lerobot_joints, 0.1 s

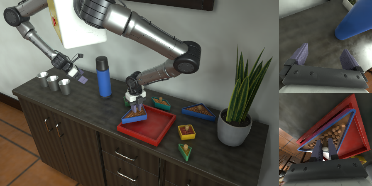R joints 61 22 -138 113 -147 58 -156, 214 -123 941, -1 -1 -100, 99 14 -1, 18. L joints -67 34 -20 118 -69 -31 93, 27 278 973, 64 0 -77, 0 -100 0, 94. Torso joints 643. Base. Camera -176 -1041 1719, 34 75 -56, 91 -42 -2
{"right_j1.pos": 61.0, "right_j2.pos": 21.7, "right_j3.pos": -137.7, "right_j4.pos": 113.2, "right_j5.pos": -146.8, "right_j6.pos": 58.2, "right_j7.pos": -156.2, "right_grip.pos": 20, "left_j1.pos": -66.6, "left_j2.pos": 33.9, "left_j3.pos": -20.1, "left_j4.pos": 117.9, "left_j5.pos": -68.6, "left_j6.pos": -30.6, "left_j7.pos": 92.8, "left_grip.pos": 100, "t1.pos": 642.8, "forward.pos": 0.0, "left.pos": 0.0, "turn_left.pos": 0.0}

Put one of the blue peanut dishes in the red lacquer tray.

{"right_j1.pos": 59.6, "right_j2.pos": 21.1, "right_j3.pos": -137.9, "right_j4.pos": 110.8, "right_j5.pos": -147.4, "right_j6.pos": 56.9, "right_j7.pos": -156.5, "right_grip.pos": 0, "left_j1.pos": -66.6, "left_j2.pos": 33.9, "left_j3.pos": -20.1, "left_j4.pos": 117.9, "left_j5.pos": -68.5, "left_j6.pos": -30.6, "left_j7.pos": 92.8, "left_grip.pos": 100, "t1.pos": 643.0, "forward.pos": 0.0, "left.pos": 0.1, "turn_left.pos": 0.0}
